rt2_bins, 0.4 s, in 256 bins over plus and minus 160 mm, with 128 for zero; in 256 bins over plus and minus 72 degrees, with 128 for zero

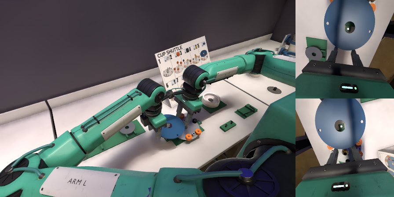R 439 27 949, -2 13 -99, 100 4 -2, 45. L 434 171 951, -1 -9 -100, -100 -4 2, 44. Base. Camera 79 391 1471, 68 -36 -64, -47 -88 0

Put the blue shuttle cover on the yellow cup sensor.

0 128 127 128 128 128 128 152 128 127 128 128 128 128 153 128 61 128
